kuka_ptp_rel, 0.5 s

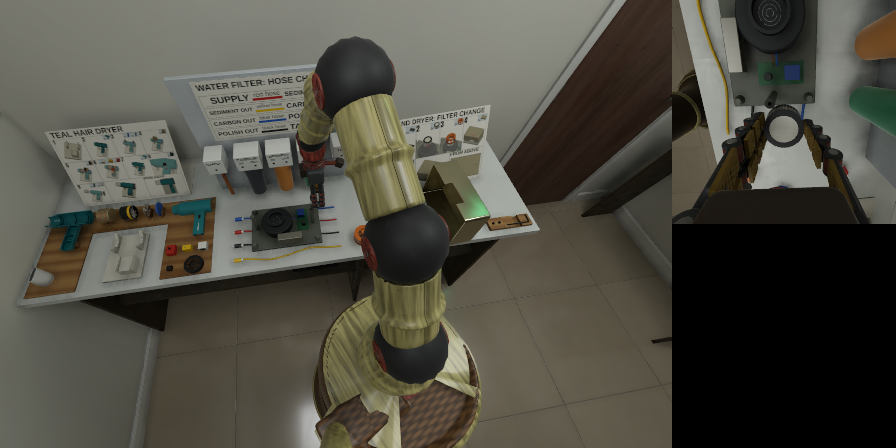R joints 11 28 22 95 -1 34 -78, 597 -113 152, 0 -1 -100, 92 -39 0, 51. Torso joints 414. Head -32 59. Camera 37 154 990, 44 -27 -86, -52 -85 0

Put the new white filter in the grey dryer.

PTP_REL {A1 -11.66, A2 3.34, A3 -0.70, A4 -4.54, A5 -0.10, A6 1.87, A7 11.75}
GRIP(41.7)
